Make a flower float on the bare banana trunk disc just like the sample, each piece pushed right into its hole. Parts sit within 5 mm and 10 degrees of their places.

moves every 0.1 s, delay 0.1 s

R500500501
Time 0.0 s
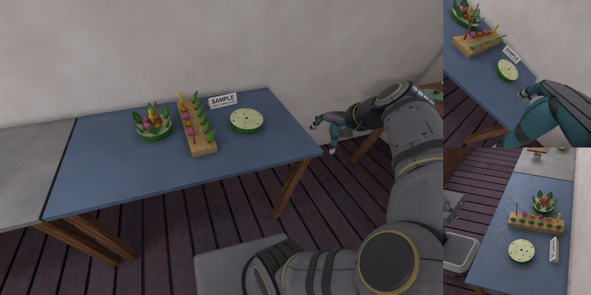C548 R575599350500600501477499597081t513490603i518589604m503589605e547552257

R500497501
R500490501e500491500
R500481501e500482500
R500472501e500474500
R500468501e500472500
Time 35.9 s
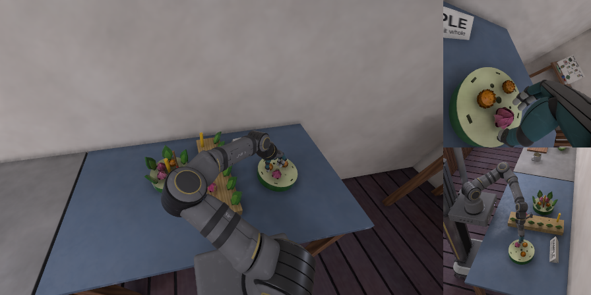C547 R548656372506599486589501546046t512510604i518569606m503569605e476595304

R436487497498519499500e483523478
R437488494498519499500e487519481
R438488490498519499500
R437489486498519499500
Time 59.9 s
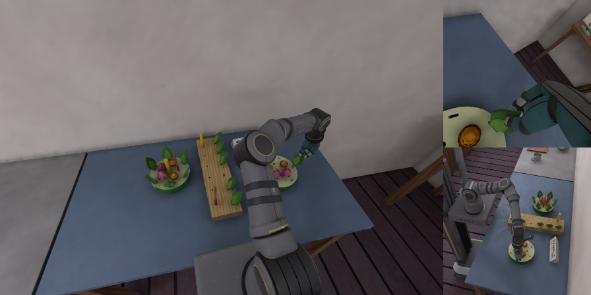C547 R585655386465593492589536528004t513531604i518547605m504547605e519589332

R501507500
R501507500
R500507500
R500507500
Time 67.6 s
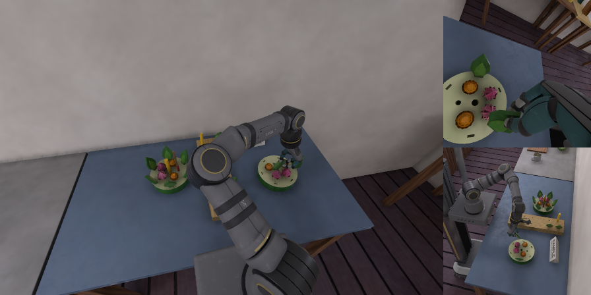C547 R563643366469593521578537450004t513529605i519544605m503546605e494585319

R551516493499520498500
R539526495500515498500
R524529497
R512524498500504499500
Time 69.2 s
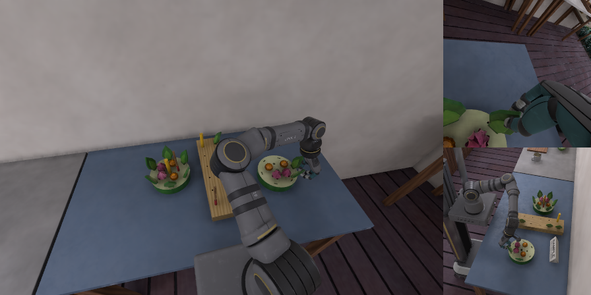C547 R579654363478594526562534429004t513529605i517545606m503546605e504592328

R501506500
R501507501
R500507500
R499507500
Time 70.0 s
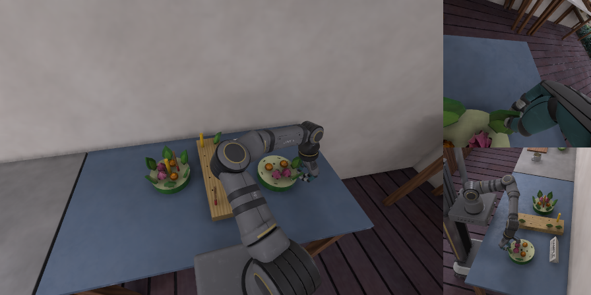C547 R579659363478594526562534429004t513529605i517545606m503546605e504594329

R501506501
R501506501
R501506501t501510497i500492497m500498500
R501505500
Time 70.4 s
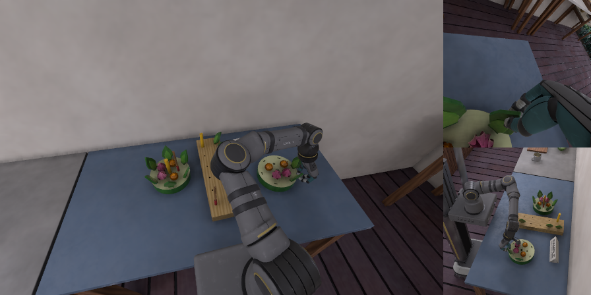C547 R579661363478594526562534429004t513529605i517545606m503546605e504595329

hold
hold
R500500501
R500500501
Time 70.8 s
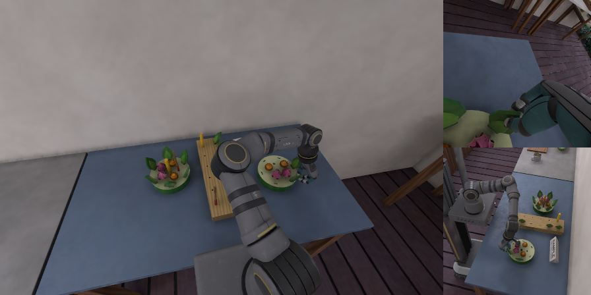C547 R579661363478594526562534429004t512529605i518545606m503546605e504595329

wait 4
Rt501508498i500495498
R500500500t500503499i500498499m500499499
R500499500t500499500i500501500m500501500
R500498500t500499500i500501500
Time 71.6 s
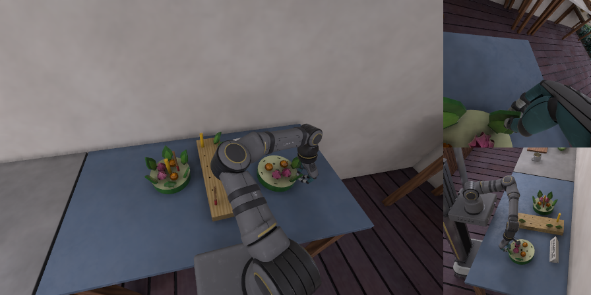C547 R579661363478594526562534429006t512528605i518545606m503546605e504595329

R502493499t500498500i500502500m500502500
R504487497t500498500i500502500m500503500
R504478498501499500500t500495500i500506500m500507500
R500472502501497500500t500492500i500512500m500510500
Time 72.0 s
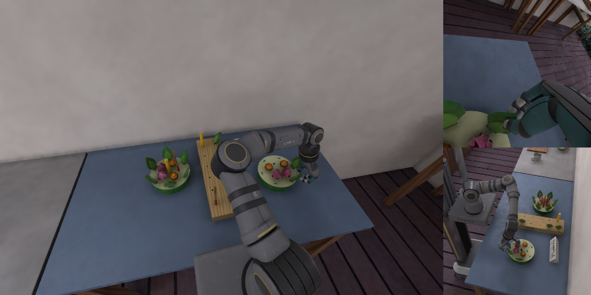C547 R580658363478594526562534429012t512525605i518548606m503550605e505593329

R487474517503493499500t500495500i500510500
R472480533504489498500
R460487545506486497500e480499489
R454491549507484497500e479503489
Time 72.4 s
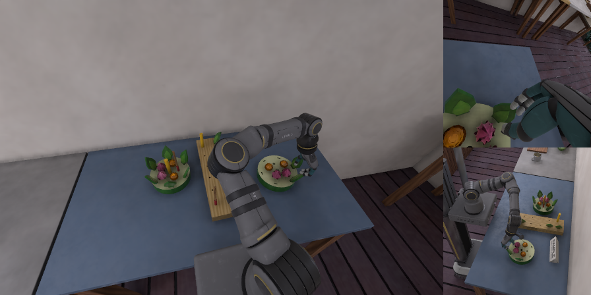C547 R573650371477593527569536437026t512520605i518558606m503558605e501590326

R451494549507484498500e481504490
R451496548507484498500e484505492
R450498548507484499500
R450499547508483499500
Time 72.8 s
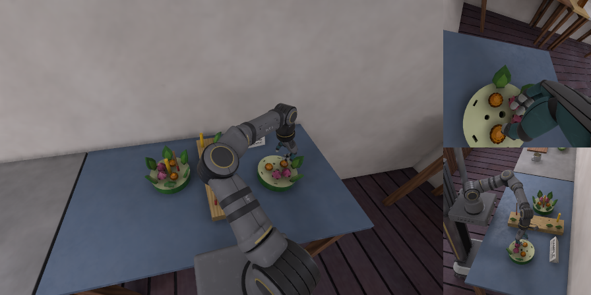C547 R557649387474592530580538454026t512520605i518558606m503558605e495592323

R450499545508483499500
R450499543508483499500
R448499542508482500500
R446498541509482500500e494507498
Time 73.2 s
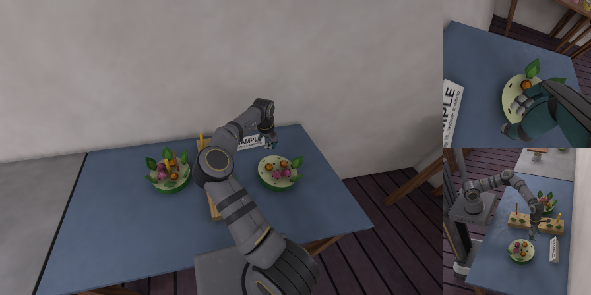C547 R540648402469590532588540474026t512520605i518558606m503558605e493593322

R445498540509481501500
R445497540509481501500
R445498539509481502500
R445500538509481502500
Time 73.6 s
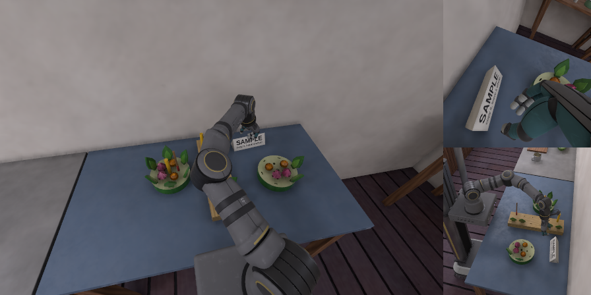C547 R521647415462586533591542497026t512520605i518558606m503558605e493595322

R447505534508483502500
R452508529507485502500
R464511520505489502500
R478511512504493502500
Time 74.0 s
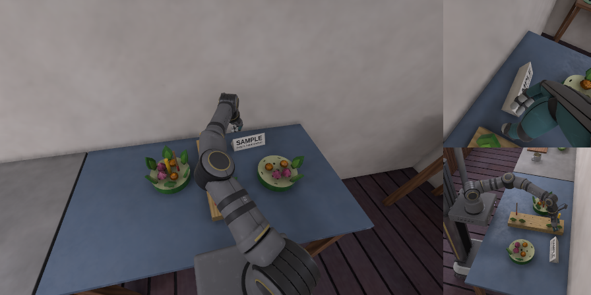C547 R504650425454583532589543517026t512520605i518558606m503558605e495598325

R489508505
R496504502
hold
R501500500500500500500
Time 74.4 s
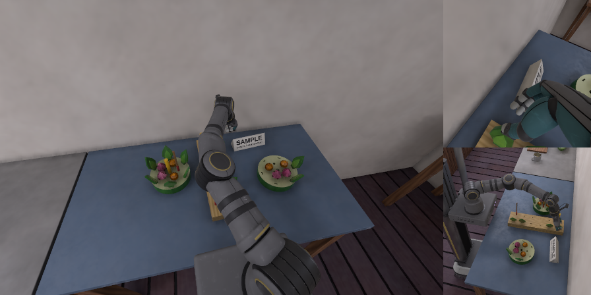C547 R502652426453582532588543520026t512520605i518558606m503558605e495600325

R501499500
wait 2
R497503499500500499500
R493507498500500498500
R488516497500500497500
R485522497e491516496
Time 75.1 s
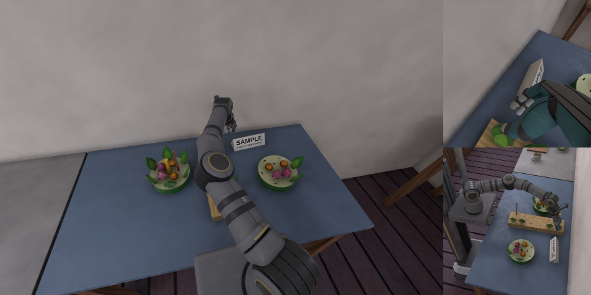C547 R500654426454583532589541520026t512520605i518558606m503558605e493601324

R487524497
R491519498
R496511498
R499505499
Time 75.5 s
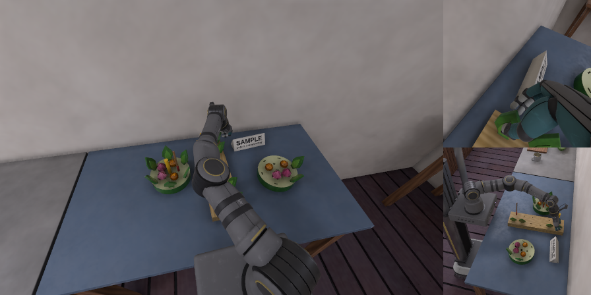C547 R496661425455583532589540520026t512520605i518558606m503558605e492605324

hold
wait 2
Rt501507500i500493500m500495500
hold
Ri500493500m500495500
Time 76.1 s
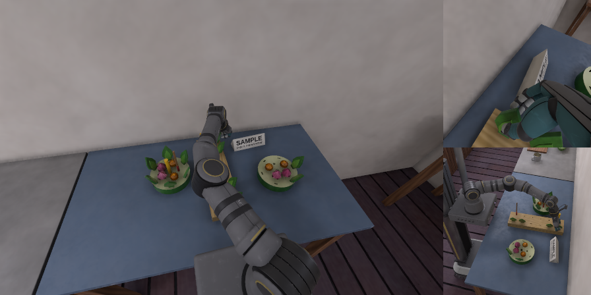C547 R496661425455583532589540520020t513523605i518555606m503556605e491605324

Rt500506500i500493500m500495500
Rt500505500i500493500m500495500
Rt500505500i500493500m500495500
Rt500504500i500493499m500495500
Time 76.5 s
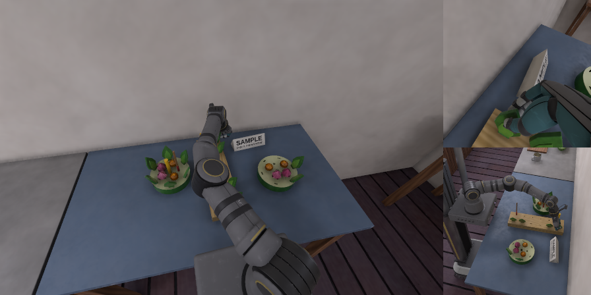C547 R496661425455583532589540520007t513529605i518548606m503550605e491605324

Rt500501500i500497499m500495500
R501496500t500501499m500494500
R502490500t500508497i499494498m501499499
R506481498500499500500t501514496i499493498
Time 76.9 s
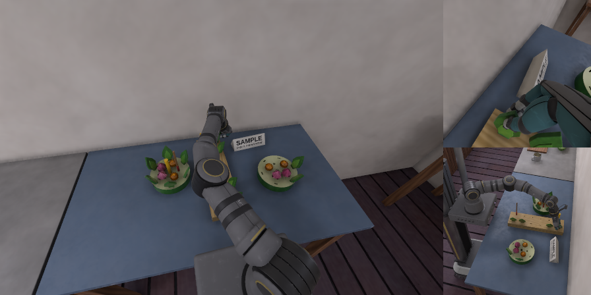C547 R496661425455583532589540520005t513527606i518544606m503545606e491605323

R513472496500496500500t501516495m501500498
R525470493500490499500t502514496
R540475488500483499500i499492497m500497498
R552484486501478499500e508471498
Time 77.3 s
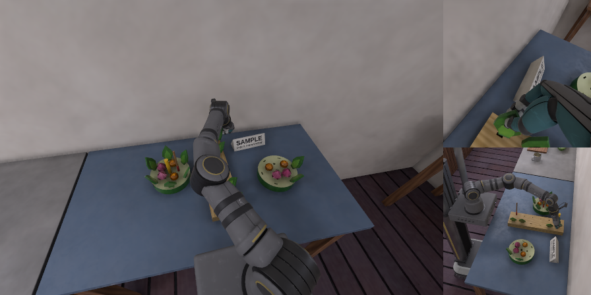C547 R501652423453583529588540526004t512529605i518544606m504547605e491598322

R560491485501476499500e515473502
R562495486501475498500
R562496486501475498500
R561497486501474499500
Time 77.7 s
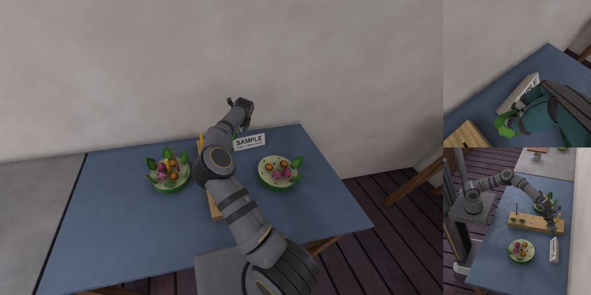C547 R519649418448584517578539549004t512529605i518545606m504547605e498589323

R561497485501474499500
R561497485501474499500e542489514
R562497483501474499500e543494513
R562498481502474500500e546498513
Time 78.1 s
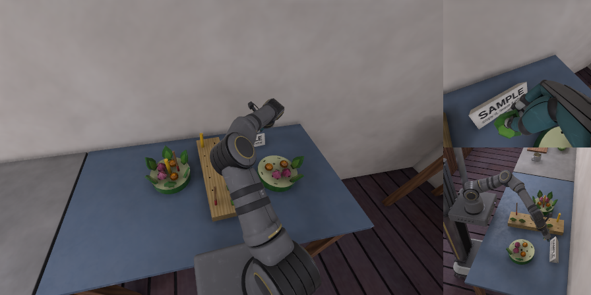C547 R539648413446584502561537570004t512529605i518544606m504547605e511584328

R563500480502474500500
R560502481502475500500
R557505483501476500500
R545509486501481500500t503513496m500497499
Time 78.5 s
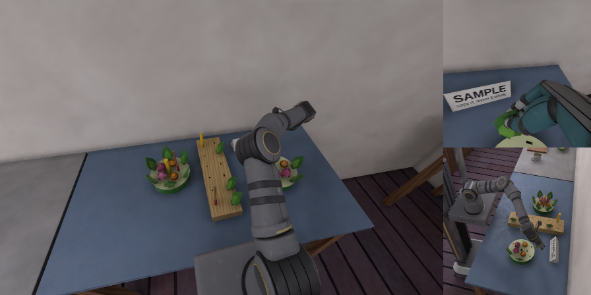C547 R559648406448584489539535585004t512529605i518544606m504547605e527585331

R529514491501488500500
R514514495501494500500
hold
hold
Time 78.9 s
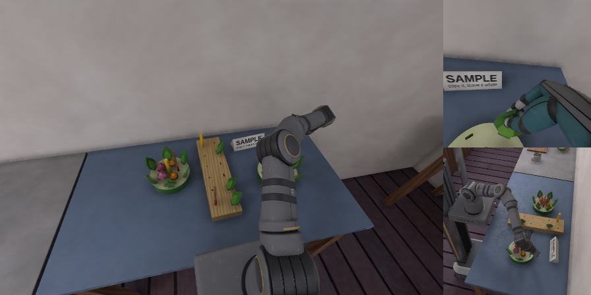C547 R569653402450585482526535590004t512530605i518545606m504547605e535589333

hold
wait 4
R499500500
hold
hold
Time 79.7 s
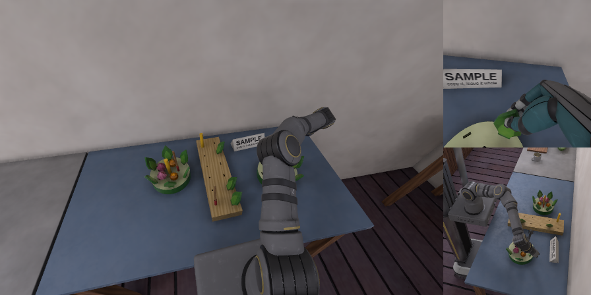C547 R569653402450585482526534590004t513530605i518545606m504547605e535589333

Rt504512496
hold
hold
R500500500499502499500
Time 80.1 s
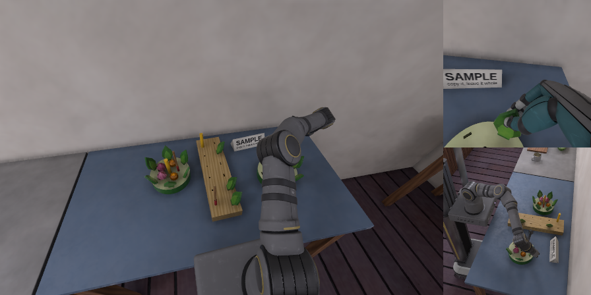C547 R569653402450585482526534590004t514530605i518545606m504547605e535589333

R499500501499504499500
R499500501499506498500
R500501501499507498500
R500502501499507498500
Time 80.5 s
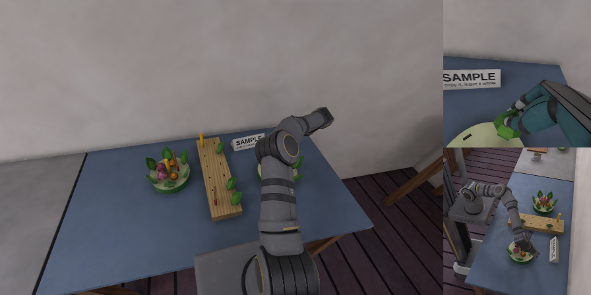C547 R569654403450585484531535588004t514530605i518545606m504547605e533588333

R500503501499506498500
hold
hold
hold
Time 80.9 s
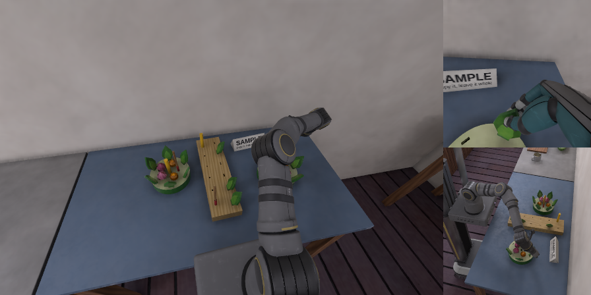C547 R569654403451586486537535586004t514530605i518545606m504547605e531588333

Rt501512497
hold
hold
R500499500501498501500
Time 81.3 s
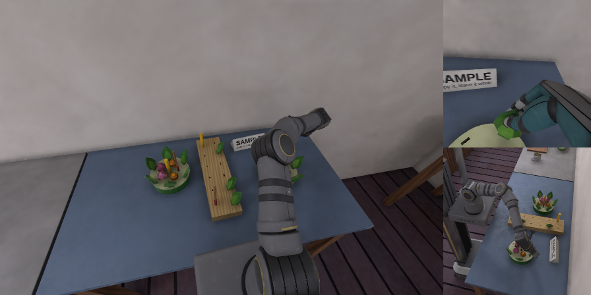C547 R569654403451586486537535586004t513530605i518545606m504547605e531588333

R500499500503496502500e502502501
R500501500504495502500
R500504500503496501500
R500506500
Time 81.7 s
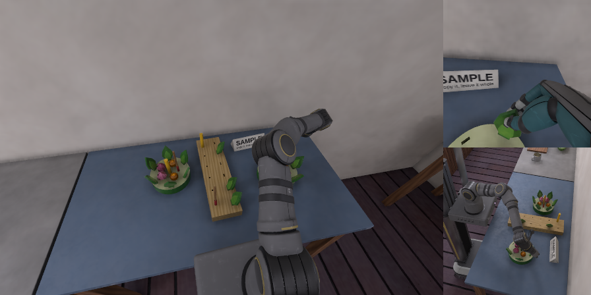C548 R567657397450586486533533589004t513530605i518545606m504547605e529591327

R500506500
R500506500
R500506499
R500507499
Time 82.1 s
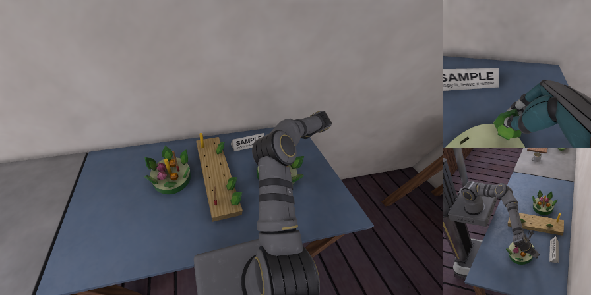C548 R567659397450586486532533589004t513530605i518545606m504547605e530592327

R500507500
R500507500
R501507500
R501507500
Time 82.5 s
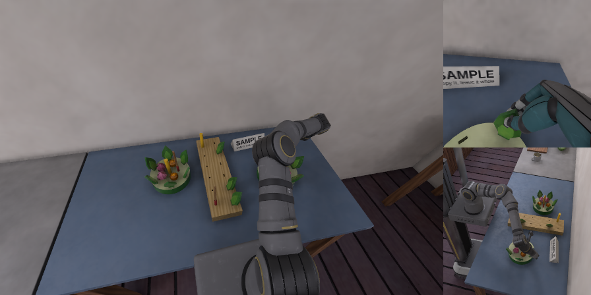C548 R567661396450586486532533589004t513530605i518545606m504547605e530593327

R501507500
R500506500
hold
R500502500
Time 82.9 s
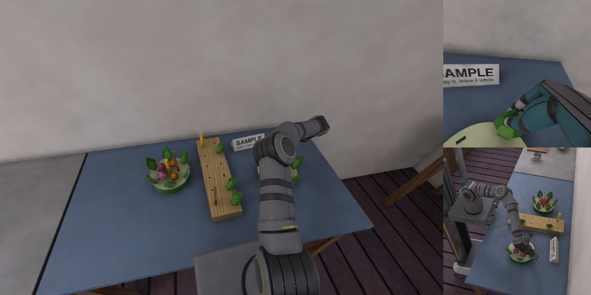C548 R567663397450586487532532589004t513530605i518545606m504547605e530593328

R500500500
hold
hold
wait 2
R500500500
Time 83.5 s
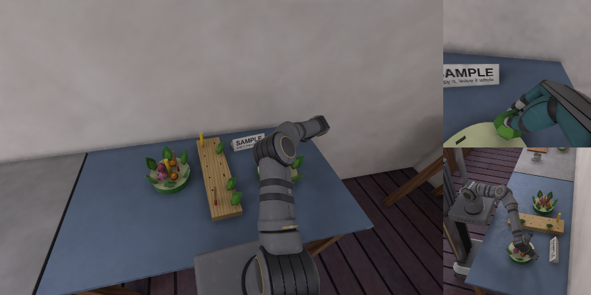C548 R567663397450586486532533589004t513530605i518545606m504547605e530593328

Rt501508498i500494499m500499500
R500499500t500501500i500499500m500499500
Rt500499500i500501500m500501500
R500498500t500499500i499502500m500502500
R500496501t500498499i500503500m500503499
R500491503i500504500m500503500
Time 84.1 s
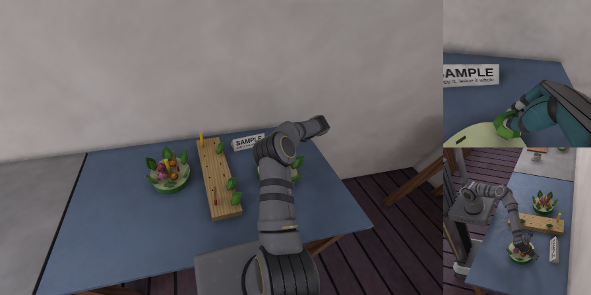C548 R567663396450586486532533589007t513527606i518545606m504548605e530593327

R500483505t500495499i500512499m500507500
R498473505499502498500t500491499i500518498m500510501
R492468499497505496500t500493499i500510498m500507500
R479471487493509492500t500497500i500505499
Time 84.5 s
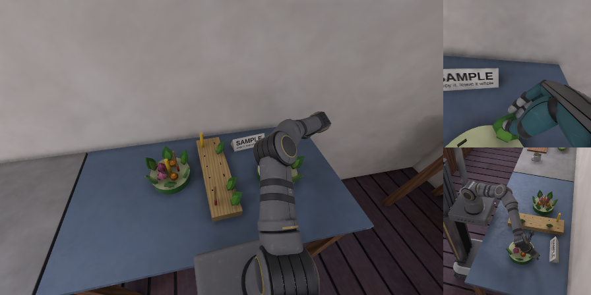C548 R567657398451586486533533588023t513521605i517557605m504557606e529590326

R467479474490513489500e443475483
R461487464488516487500t500501500e432479477
R459493459486517487500
R460497455485517488500
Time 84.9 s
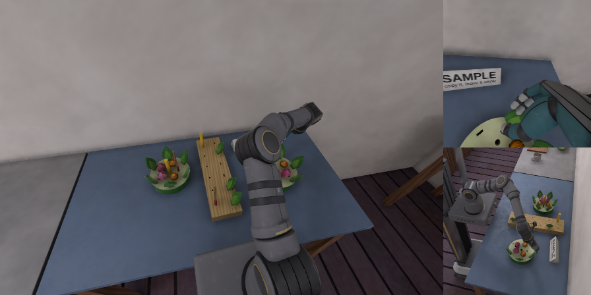C548 R557651390459590484550537579026t513520605i517559605m504558605e509583320

R460499452485517488500
R459499448484517489500e443502465
R458498445484517490500e446507462
R459497441483517491500e450510460
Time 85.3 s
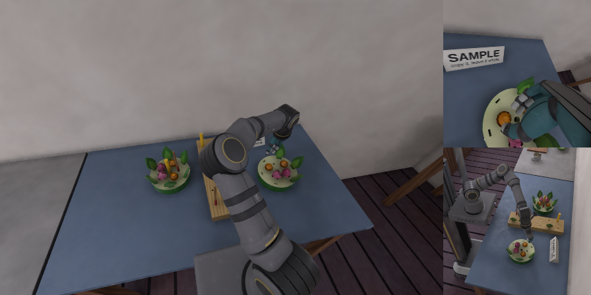C548 R544650374467591476568541561026t513520604i517559605m504558605e490582309

R459498439483516492500e455510457
R460499438483516493500e461511457
R461502440484515494500
R463506444485515495500
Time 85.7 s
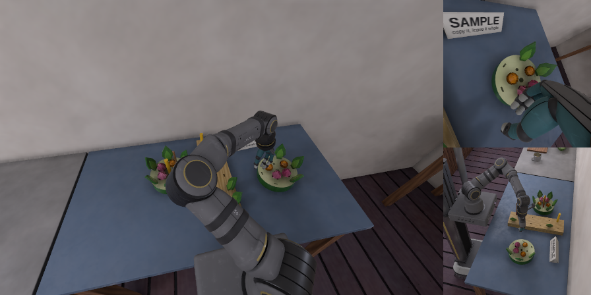C548 R530650354469589466581543539026t513520604i517559605m504558605e477585295

R468509452487512496500
R475511467490509497500
R483511481
hold
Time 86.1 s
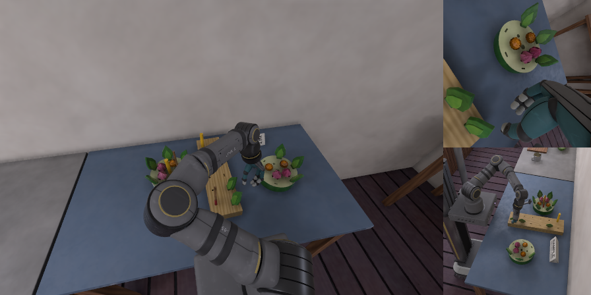C548 R519652340468585459587543522026t513520604i517559605m504558605e471588286

R497504497498501500500
hold
hold
hold
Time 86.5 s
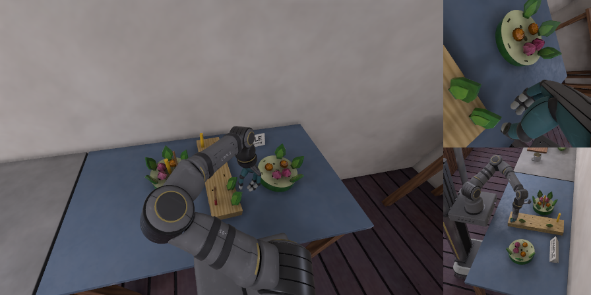C548 R518654338468585457588543520026t513520604i517559605m504558605e471588285

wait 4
R499504500
R497510499499499499500
R492518498e494511497
R489524497499499499500
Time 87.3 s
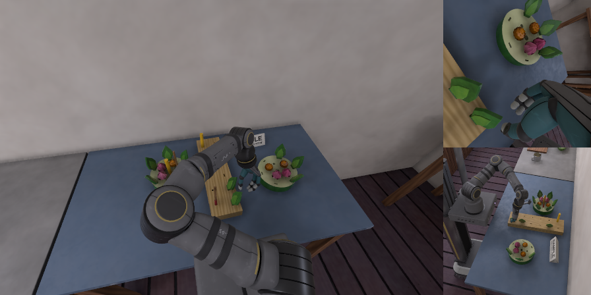C548 R517655338469585457588543520026t513520604i517559605m504558605e470590285

R489524497
R492519498
R496511499
hold
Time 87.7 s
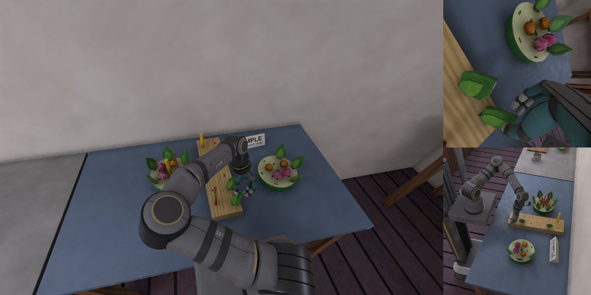C548 R514663337470584456588543521026t513520604i517559605m504558605e468593284

hold
hold
Rt500502500i500498500m500497500
R501500501t500504500i500496500m500495500
Rt500504500
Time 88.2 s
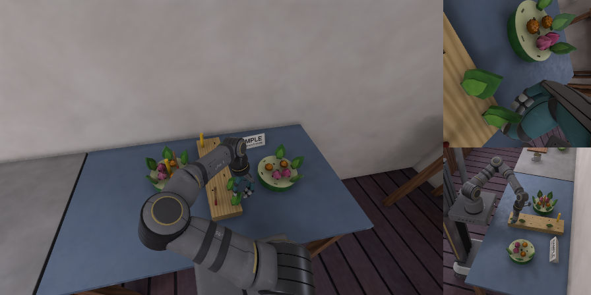C548 R513664337469584456588543521024t513521604i517558605m504557605e468593284

Rt500504500i500496500m500495500
Rt500504500i500496500m500495500
Ri500496500m500495500
Rt500504500i500496500m500495500
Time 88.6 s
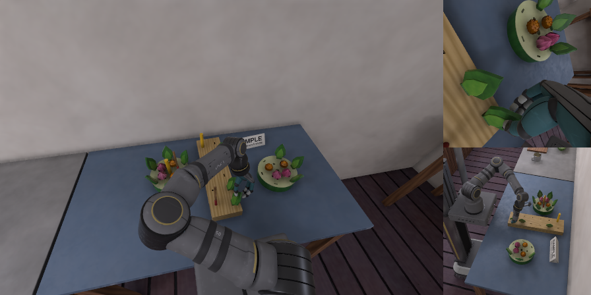C548 R513664337469584456588543521013t513526604i517553605m504551605e468593284

Rt500504500i500496500m500495500
Rt499504500i500496500m500495500
Rt499499500i500495500
R501499500i500495500m500500499
